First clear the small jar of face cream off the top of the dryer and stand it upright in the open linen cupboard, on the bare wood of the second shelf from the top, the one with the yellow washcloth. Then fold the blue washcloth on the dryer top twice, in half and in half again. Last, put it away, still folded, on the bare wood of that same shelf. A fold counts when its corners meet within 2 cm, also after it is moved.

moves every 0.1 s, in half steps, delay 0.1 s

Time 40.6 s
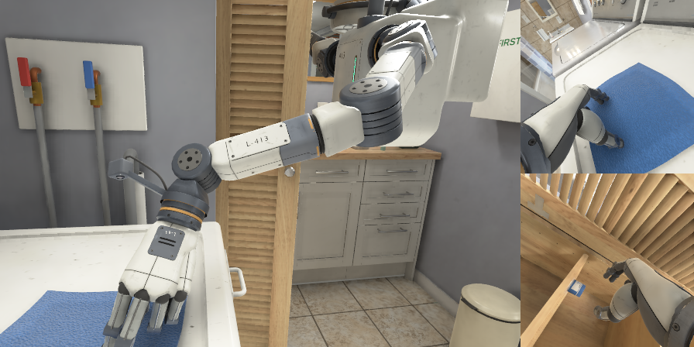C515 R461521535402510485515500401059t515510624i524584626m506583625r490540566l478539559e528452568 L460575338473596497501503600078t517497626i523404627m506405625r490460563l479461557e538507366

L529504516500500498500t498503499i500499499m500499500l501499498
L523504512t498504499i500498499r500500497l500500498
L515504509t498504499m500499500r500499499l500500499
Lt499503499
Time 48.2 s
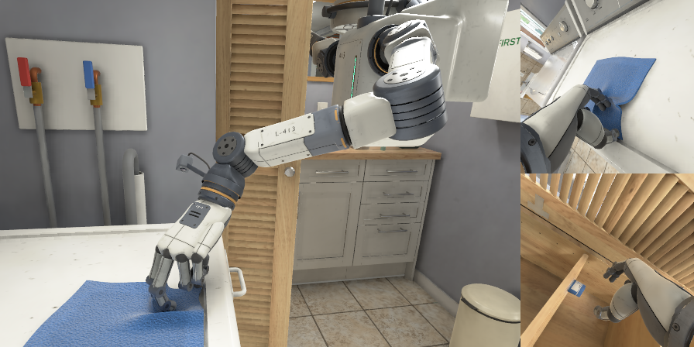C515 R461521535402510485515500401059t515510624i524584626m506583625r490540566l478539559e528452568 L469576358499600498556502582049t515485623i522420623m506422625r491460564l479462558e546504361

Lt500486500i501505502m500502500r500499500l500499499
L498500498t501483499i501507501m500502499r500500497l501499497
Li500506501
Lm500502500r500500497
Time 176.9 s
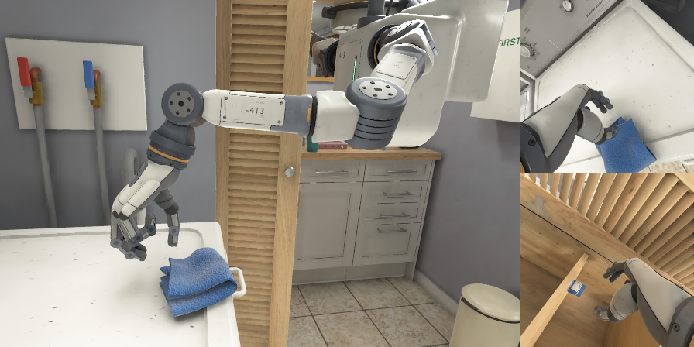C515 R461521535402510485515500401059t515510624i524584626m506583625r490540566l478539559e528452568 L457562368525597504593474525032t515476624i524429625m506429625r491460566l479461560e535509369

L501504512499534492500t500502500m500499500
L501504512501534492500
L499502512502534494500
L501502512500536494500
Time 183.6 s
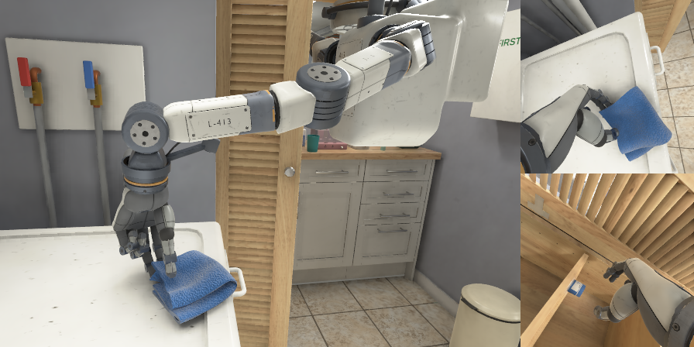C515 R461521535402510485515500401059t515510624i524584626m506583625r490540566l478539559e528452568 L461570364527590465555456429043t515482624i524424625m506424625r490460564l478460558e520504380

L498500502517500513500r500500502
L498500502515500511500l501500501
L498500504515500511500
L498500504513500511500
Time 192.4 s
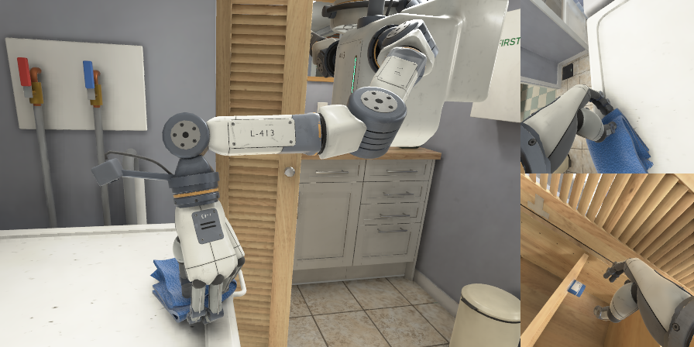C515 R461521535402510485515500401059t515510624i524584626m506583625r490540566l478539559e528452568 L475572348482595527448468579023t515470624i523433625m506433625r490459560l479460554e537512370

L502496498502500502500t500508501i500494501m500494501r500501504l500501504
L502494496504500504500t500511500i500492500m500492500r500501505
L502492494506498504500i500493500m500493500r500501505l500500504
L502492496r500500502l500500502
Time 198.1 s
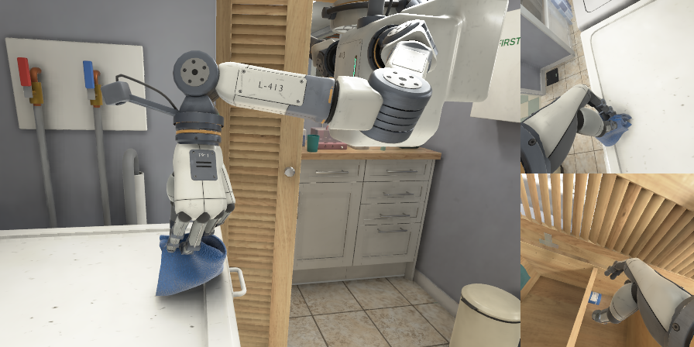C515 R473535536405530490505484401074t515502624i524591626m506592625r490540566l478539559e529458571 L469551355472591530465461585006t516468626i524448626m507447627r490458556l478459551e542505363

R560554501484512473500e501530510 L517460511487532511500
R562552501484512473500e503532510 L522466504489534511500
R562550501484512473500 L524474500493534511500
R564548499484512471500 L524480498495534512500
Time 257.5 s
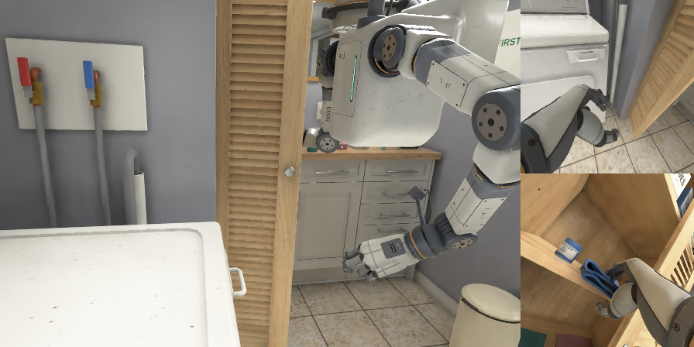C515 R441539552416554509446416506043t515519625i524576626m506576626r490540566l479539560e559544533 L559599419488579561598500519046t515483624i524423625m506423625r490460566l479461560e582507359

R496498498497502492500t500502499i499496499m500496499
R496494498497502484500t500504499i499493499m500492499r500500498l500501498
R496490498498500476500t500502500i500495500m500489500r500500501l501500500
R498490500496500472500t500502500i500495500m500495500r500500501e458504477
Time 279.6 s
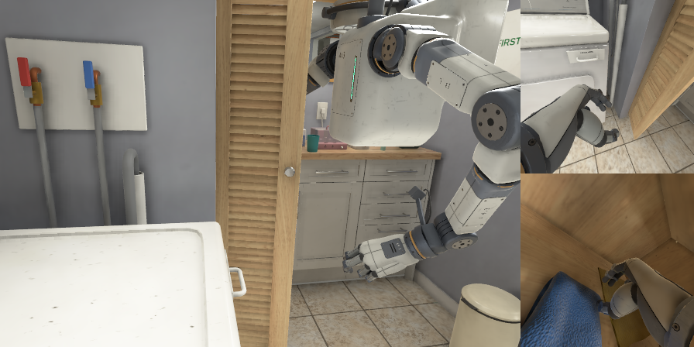C515 R404528561463589525411458519036t515522624i523573625m506573625r490541566l479539560e508517547 L559599419489579561598500519046t515483624i524423625m506423625r490460566l479461560e582507359

R510494497
R508488497
R508480499
R508470499500498500500
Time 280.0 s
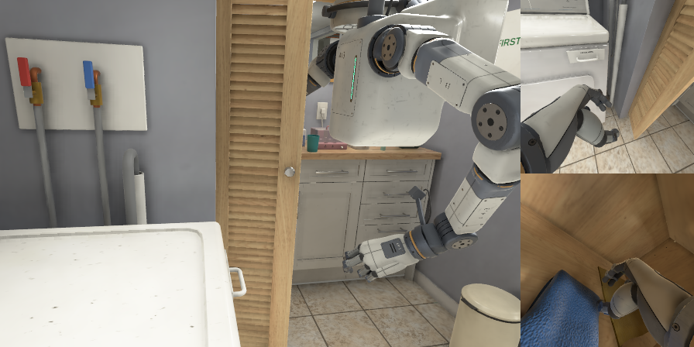C515 R406527560463589524411458519036t515522624i523573625m506573625r490541566l479539560e509518548 L559599419489579561598500519046t515483624i524423625m506423625r490460566l479461560e582507359

R510456499502496500500
R512448497504494500500
R510454497504494500500
R506468498502494500500
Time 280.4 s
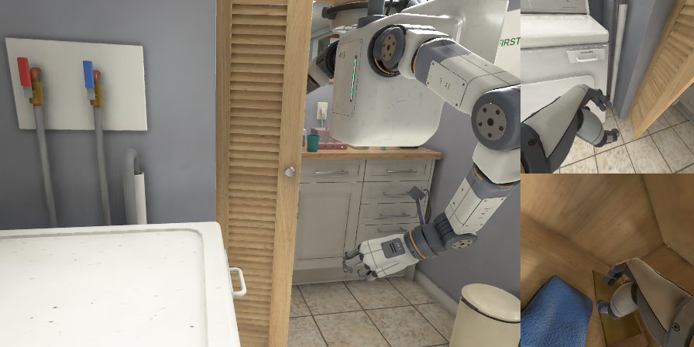C515 R408518560462589525411458516036t515521624i523573625m506573625r490541566l479539560e509516550 L559599419489579561598500519046t515483624i524423625m506423625r490460566l479461560e582507359

R502484500
hold
R500500500
hold
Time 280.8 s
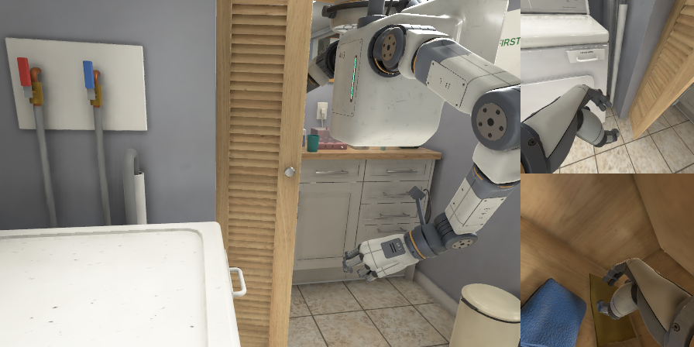C515 R409514559461589525410457513036t515521624i523573625m506573625r490541566l479539560e509514551 L559599419489579561598500519046t515483624i524423625m506423625r490460566l479461560e582507359

R502500500t500493500i500506500m500506500
R508500499500500502500t500485500i500514500m500514500
R520500496498498504500
R538500493497496508500
R555502488495492512500
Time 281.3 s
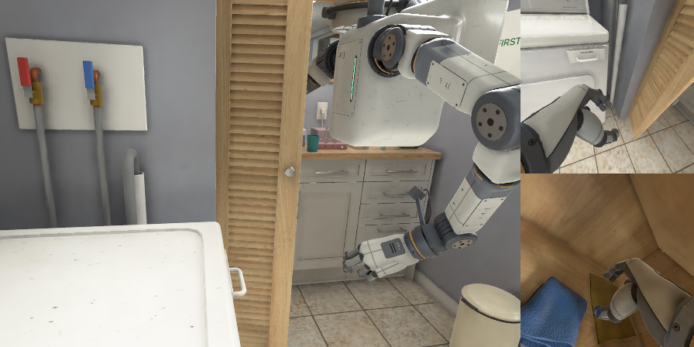C515 R412514559459588524411455512062t515509624i523585625m506585625r490541566l479539560e511515552 L559599419489579561598500519046t515483624i524423625m506423625r490460566l479461560e582507359

R573502484493490517500
R587504483494488521500
R595506482494486525500
R595510484492486527500
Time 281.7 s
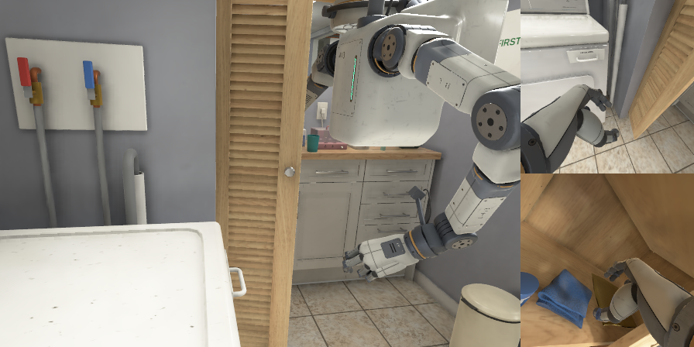C515 R428514555445582517418443507065t515506624i523586625m506586625r490541566l479539560e528523558 L559599419489579561598500519046t515483624i524423625m506423625r490460566l479461560e582507359

R589514489494484527500
R588518493494484529500
R584522495494484529500
R580522498496486528500
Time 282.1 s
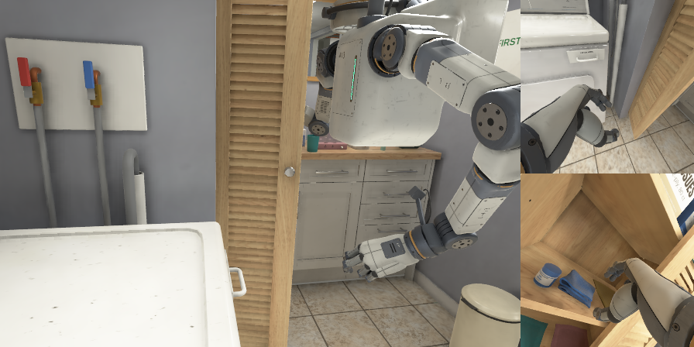C515 R449517552426567504433426500065t515506624i523586625m506586625r490541566l479539560e563531554 L559599419489579561598500519046t515483624i524423625m506423625r490460566l479461560e582507359

R566518501496488524500
R554516502498490520500
R536510503497494514500
R522506500499496508500
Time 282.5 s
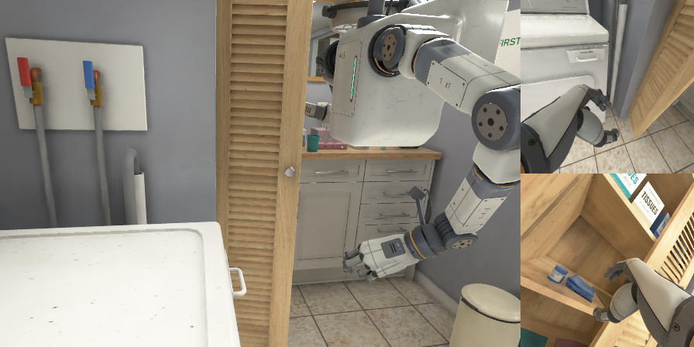C515 R460520552417555498445417497065t515506624i523586625m506586625r490541566l479539560e579524555 L559599419489579561598500519046t515483624i524423625m506423625r490460566l479461560e582507359

R510504499
hold
hold
hold
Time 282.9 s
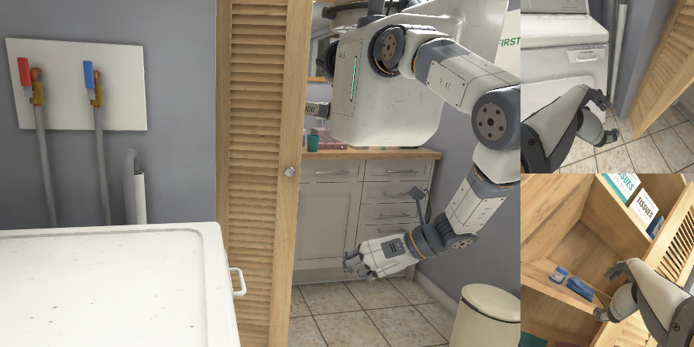C515 R462520551415553496447415497065t515506624i523586625m506586625r490541566l479539560e583520557 L559599419489579561598500519046t515483624i524423625m506423625r490460566l479461560e582507359

hold
hold
hold
hold
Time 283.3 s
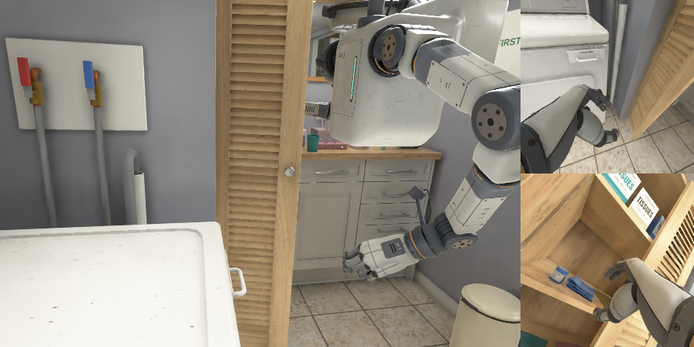C515 R462520551415553496447415497065t515506624i523586625m506586625r490541566l479539560e583520557 L559599419489579561598500519046t515483624i524423625m506423625r490460566l479461560e582507359

hold
hold
hold
hold
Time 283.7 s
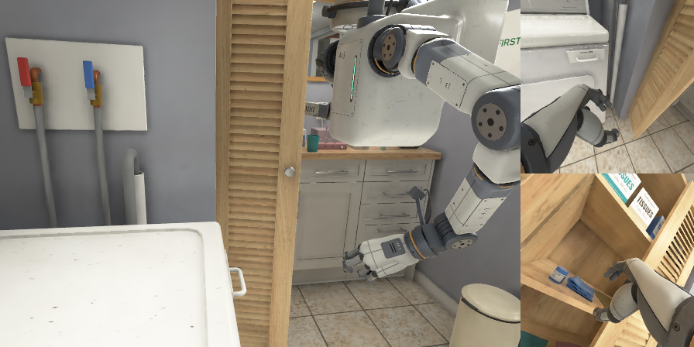C515 R462520551415553496447415497065t515506624i523586625m506586625r490541566l479539560e583520557 L559599419489579561598500519046t515483624i524423625m506423625r490460566l479461560e582507359

done
